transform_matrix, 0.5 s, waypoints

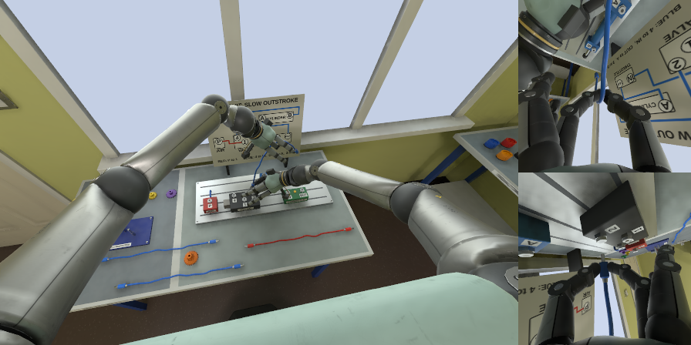R 634 -85 106, 33 73 -59, -85 51 15, 7, tips 0 -14 144, 23 84 143, 0 10 146, -23 78 145. L 680 -169 299, 34 -51 -79, 86 50 5, 0, tips 0 3 145, 23 -78 145, 0 -7 148, -23 -77 145. Base. Camera 131 -15 845, 61 -11 -79, -18 -98 0
right matrix: -0.413 -0.847 0.334 0.634 -0.453 0.510 0.731 -0.085 -0.790 0.150 -0.595 0.106; gripper: 0.007; thumb: 0.000 -0.014 0.144; index: 0.023 0.084 0.143; middle: 0.000 0.010 0.146; ring: -0.023 0.078 0.145
left matrix: -0.368 0.864 0.344 0.680 0.697 0.501 -0.513 -0.169 -0.615 0.051 -0.787 0.299; gripper: 0.000; thumb: 0.000 0.003 0.145; index: 0.023 -0.078 0.145; middle: 0.000 -0.007 0.148; ring: -0.023 -0.077 0.145
base: 0.000 0.000 0.000

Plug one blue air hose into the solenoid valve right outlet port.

right matrix: -0.392 -0.841 0.374 0.629 -0.519 0.537 0.665 -0.085 -0.760 0.067 -0.647 0.099; gripper: 0.000; thumb: 0.000 0.012 0.130; index: 0.023 0.089 0.140; middle: 0.000 -0.028 0.118
left matrix: -0.368 0.864 0.344 0.671 0.697 0.501 -0.513 -0.161 -0.615 0.051 -0.787 0.294; thumb: 0.000 -0.025 0.125; middle: 0.000 0.037 0.113; ring: -0.023 -0.078 0.145
